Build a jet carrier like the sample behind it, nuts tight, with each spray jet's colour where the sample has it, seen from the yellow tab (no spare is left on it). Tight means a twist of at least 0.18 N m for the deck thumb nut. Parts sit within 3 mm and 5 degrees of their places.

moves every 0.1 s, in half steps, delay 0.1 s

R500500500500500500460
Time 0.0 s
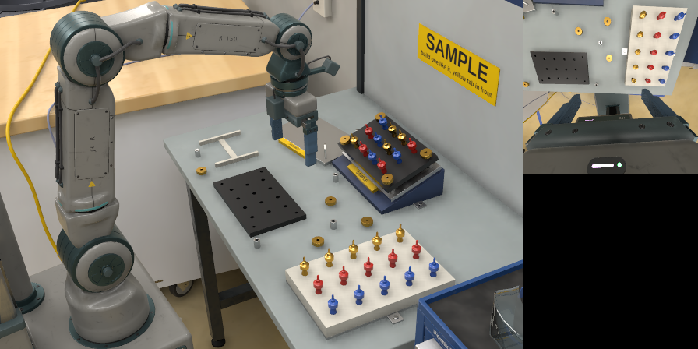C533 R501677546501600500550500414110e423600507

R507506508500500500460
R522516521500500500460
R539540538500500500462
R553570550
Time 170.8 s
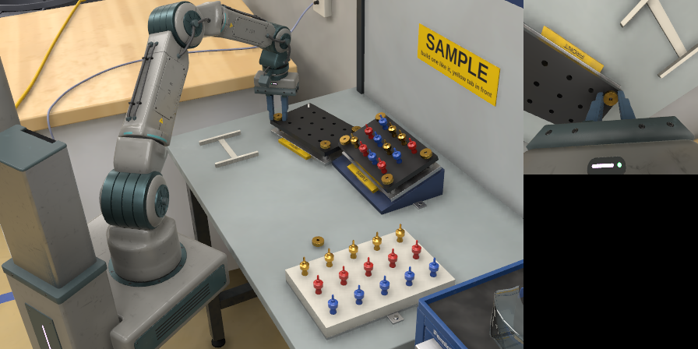C533 R492730674500600501403500525025e442635611

R501500497500406500507
R500500500500384500500
R498500501500382500500
R499498503500382500500
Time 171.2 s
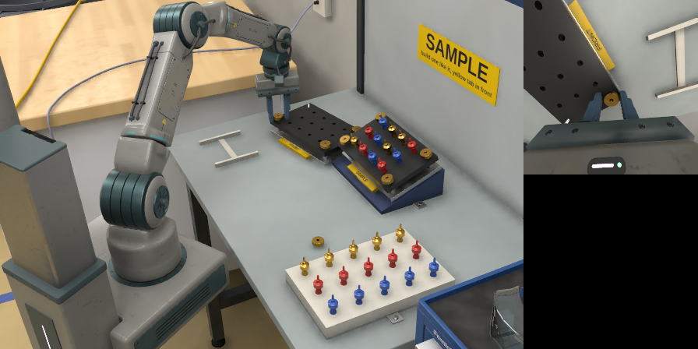C533 R492730673500600500404500473032e445634609

R502498499502382499500e533492480
R502498499502384499500
R500500500500384500500
R498502501500384500500
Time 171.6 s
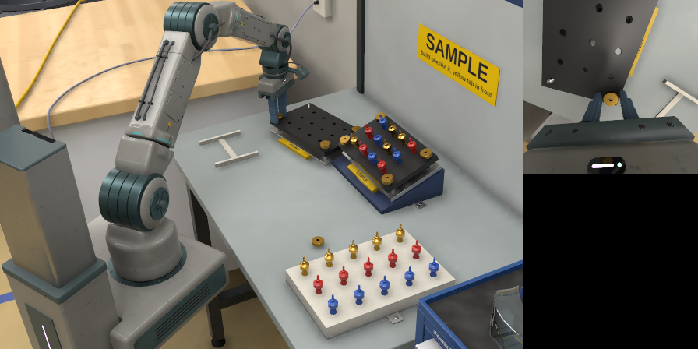C533 R492730674500600500456500410032e452632605

R500502500501384502500
R501500497501384502500
R500500500500382500500
R498500501500382500500
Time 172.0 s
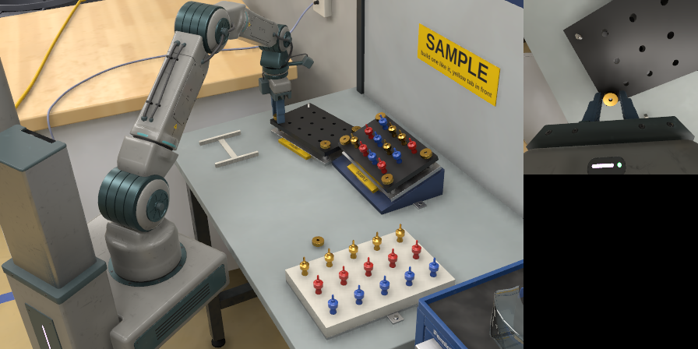C533 R492730674500600500538500407032e457633602

R500500500500384500500
R502500499500384500500
R500500500500384500500e534508484
R500500500500382500500
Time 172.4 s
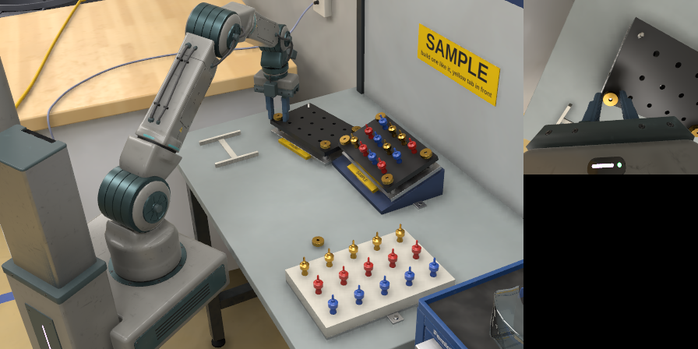C533 R492730674500600500594500467032e463634599

R502500499500382500500
R500500500500384500500
R498500501500384500500
R500500500500384500500
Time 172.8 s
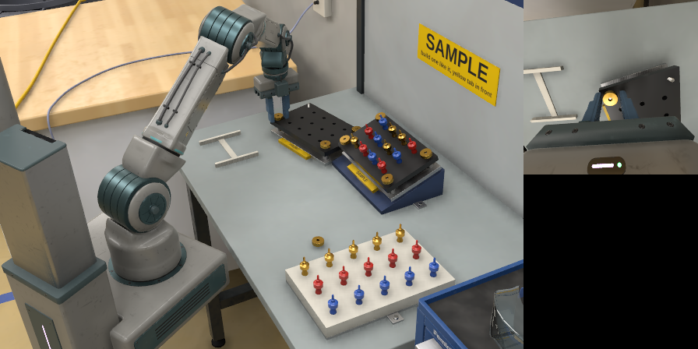C533 R492730674500600500587500548032e470635596

R500500500498384501500
R500500500498384501500
R500500500501398502468
R500500500501474502500
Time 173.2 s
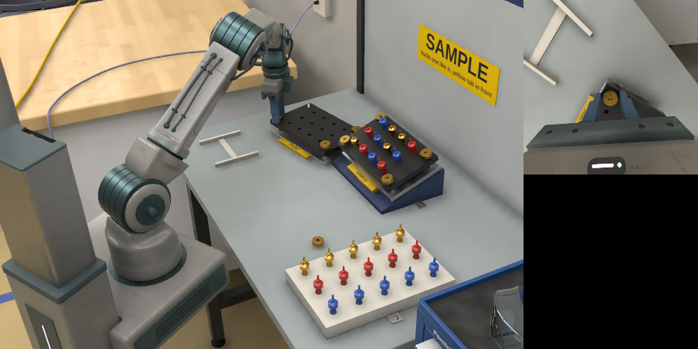C533 R491730674500600500522500597032e475638594

R501500497500556500500e490494502
R498500501499600498500
R500500500499610498500
R500500500500610500500
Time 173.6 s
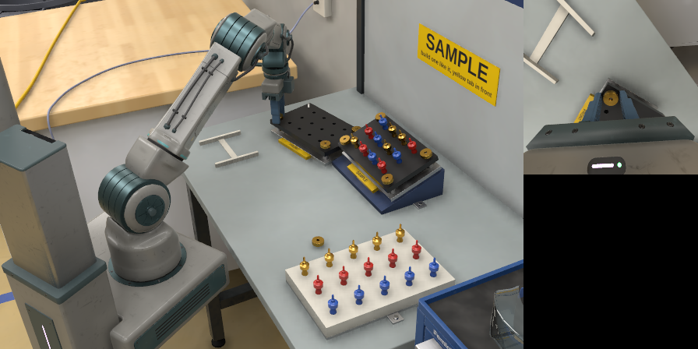C533 R492730674500600500540500592032e474638594

R500498500502610499500
R500498500499610498500
R500498500499610498500
R500498500500610500500
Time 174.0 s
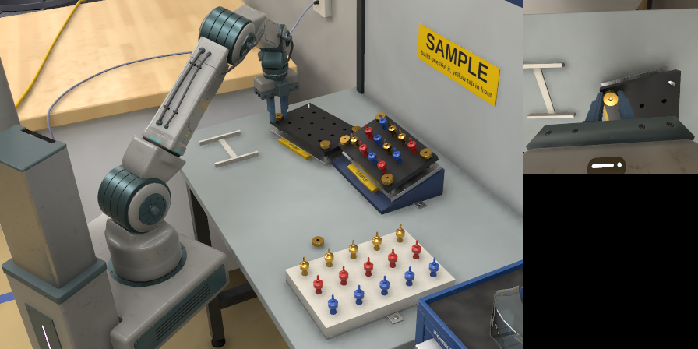C533 R491731674500600500593500536025e468635597

R500498500500612500500
R500498500499612498500
R500498500499610498500
R502498499500610500500e479496511
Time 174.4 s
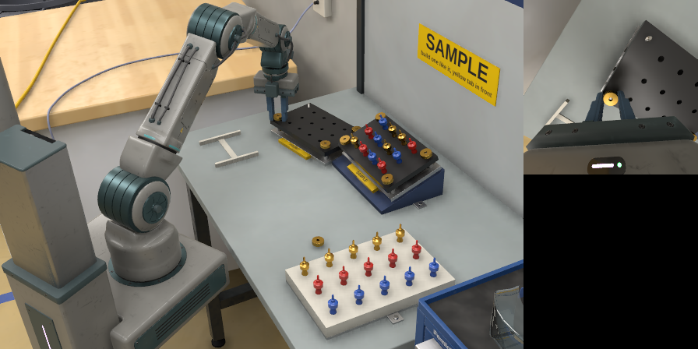C533 R491731674500600500591500458025e462634600

R502498499500610500500
R502498499499610498500
R502498499499610498500
R502498499499610498500
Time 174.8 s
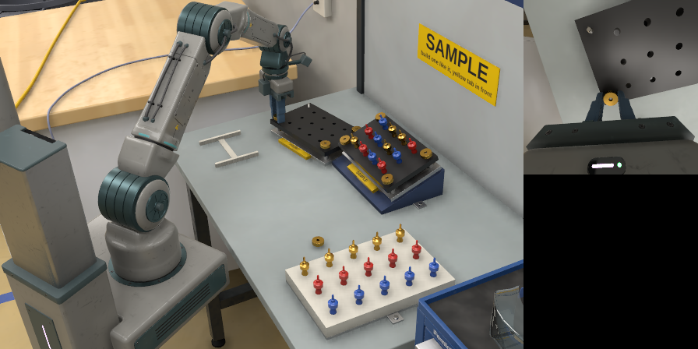C533 R492731674500600500534500406025e457633603

R502498499500604500500
R502498499500566500500
R502498499500526500500
hold
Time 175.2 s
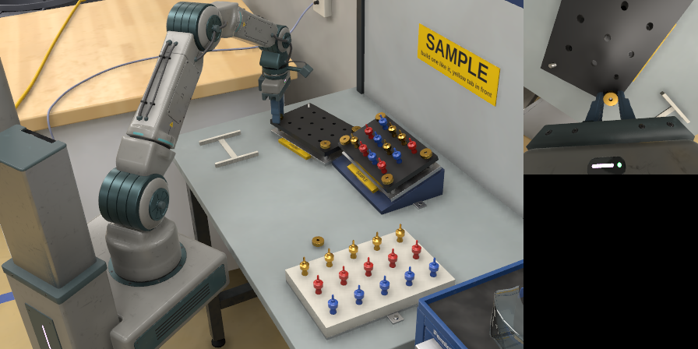C533 R492731674500600500468500405024e452633605

hold
R502498499499532498500
R502498499499560498500
R502498499500548500500
